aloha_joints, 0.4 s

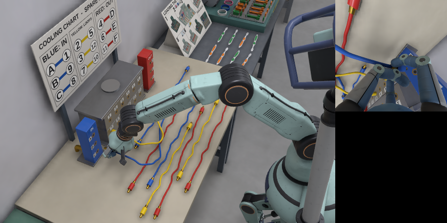R joints -26 37 74 -18 42 34, 615 260 950, 37 2 -93, 93 4 37, 16, tips 0 28 101, 10 3 128, -9 2 128. Torso joints 240. Base. Camera 89 896 2014, 30 -63 -72, -91 -42 -1
[-0.448, 0.638, 1.297, -0.320, 0.728, 0.587, 0.11, 0.000, 0.028, 0.101, 0.010, 0.003, 0.128, -0.009, 0.002, 0.128, 0.240, 0.000, 0.000, 0.000]

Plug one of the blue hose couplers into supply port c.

[-0.432, 0.749, 1.228, -0.333, 0.700, 0.634, 0.09, 0.000, 0.028, 0.101, -0.008, 0.002, 0.116, 0.008, 0.002, 0.116, 0.240, 0.000, 0.000, 0.000]
